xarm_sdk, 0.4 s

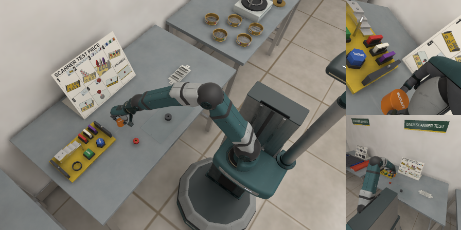R 255 -588 109, 0 0 -100, 29 -96 0, 19, tips 15 23 124, 15 70 125, 7 44 63. Base. Camera 684 15 1301, -45 -30 -85, -61 79 5
arm.set_servo_cartesian([254.9, -587.8, 108.8, -179.8, 0.1, 17.1])
arm.set_gripper_position(169)
arm.move_thumb(15.1, 23.3, 124.5)
arm.move_index(14.9, 70.3, 125.2)
arm.move_middle(6.8, 44.4, 62.8)
base.move(0.0, 0.0, 0.0)

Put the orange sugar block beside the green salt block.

arm.set_servo_cartesian([340.4, -597.2, 108.6, -179.8, -0.1, 23.5])
arm.set_gripper_position(34)
arm.move_thumb(16.1, 37.1, 121.5)
arm.move_index(16.9, 57.6, 122.6)
arm.move_middle(6.8, 44.4, 62.7)
base.move(-0.1, 0.0, 0.0)
